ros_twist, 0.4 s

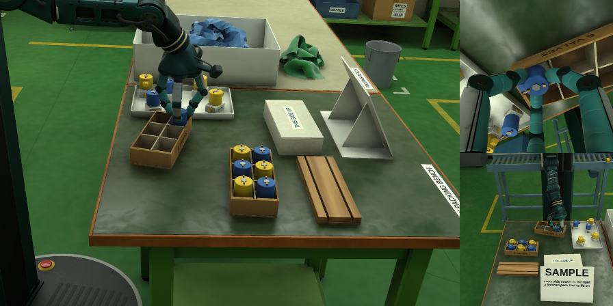R 337 96 60, 0 -1 -100, -81 -58 0, 28, tips 0 -22 152, 19 11 152, -19 11 152. Base. Camera 570 -986 586, -9 87 -49, 99 14 7

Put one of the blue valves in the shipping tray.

twist: {linear: {x: 0.001, y: 0.001, z: -0.019}, angular: {x: 0.00, y: 0.00, z: 0.00}}
gripper: {position: 0.013}
thumb: {thumb_x: 0.000, thumb_y: 0.000, thumb_z: 0.000}
index: {index_x: 0.000, index_y: 0.000, index_z: 0.000}
middle: {middle_x: 0.000, middle_y: 0.000, middle_z: 0.000}
cmd_vel: {linear: {x: 0.000, y: 0.000}, angular: {z: 0.000}}
